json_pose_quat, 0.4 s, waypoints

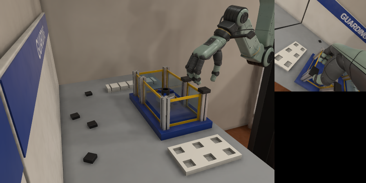R 460 151 220, 2 1 -100, 99 12 2, 53, tips 19 20 149, 27 92 150, 6 93 150, -16 92 145. Base. Camera 900 873 532, -20 -89 -41, -97 23 -4
{"arm": {"position": [0.460, 0.151, 0.220], "rotation": [0.004, 0.663, 0.748, 0.012], "gripper": 0.053, "thumb": [0.019, 0.020, 0.149], "index": [0.027, 0.092, 0.150], "middle": [0.006, 0.093, 0.150], "ring": [-0.016, 0.092, 0.145]}, "base": [0.000, 0.000, 0.000]}

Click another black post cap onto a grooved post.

{"arm": {"position": [0.460, 0.152, 0.221], "rotation": [0.004, 0.663, 0.749, 0.012], "index": [0.027, 0.093, 0.150], "ring": [-0.016, 0.093, 0.145]}, "base": [0.002, 0.000, 0.000]}
